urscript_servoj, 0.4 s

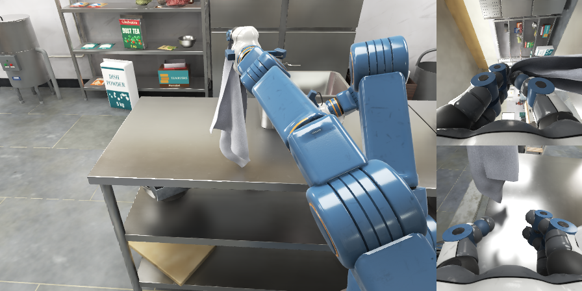R joints 69 16 -37 99 70 88 -47, 150 -626 150, 87 4 -49, 4 -100 0, 43, tips 0 -33 115, 15 32 117, -15 32 117. L joints -60 65 20 45 23 0 -47, 329 -550 433, 26 -97 4, 1 -3 -100, 0, tips 0 13 117, 15 -8 120, -15 -10 120. Torso joints 96. Camera 316 199 635, 7 -82 -56, -100 -7 -2
servoj([1.2052, 0.2822, -0.6493, 1.7288, 1.2293, 1.5379, -0.8161]) # right
rq_move(160) # right
set_thumb([0.000, -0.033, 0.115]) # right
set_index([0.015, 0.032, 0.117]) # right
set_middle([-0.015, 0.032, 0.117]) # right
servoj([-1.0440, 1.1300, 0.3429, 0.7768, 0.4033, 0.0062, -0.8253]) # left
rq_move(255) # left
set_thumb([0.000, 0.013, 0.117]) # left
set_index([0.015, -0.008, 0.120]) # left
set_middle([-0.015, -0.010, 0.120]) # left
set_torso([0.096])

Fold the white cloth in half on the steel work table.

servoj([1.0941, 0.0896, -0.6300, 2.0271, 1.3480, 1.2279, -0.8240]) # right
rq_move(187) # right
set_thumb([0.000, -0.028, 0.114]) # right
set_index([0.015, 0.028, 0.116]) # right
set_middle([-0.015, 0.027, 0.116]) # right
servoj([-1.0435, 1.1291, 0.3437, 0.7783, 0.4031, 0.0055, -0.8255]) # left
set_thumb([0.000, -0.012, 0.096]) # left
set_index([0.015, 0.012, 0.106]) # left
set_middle([-0.015, 0.013, 0.105]) # left
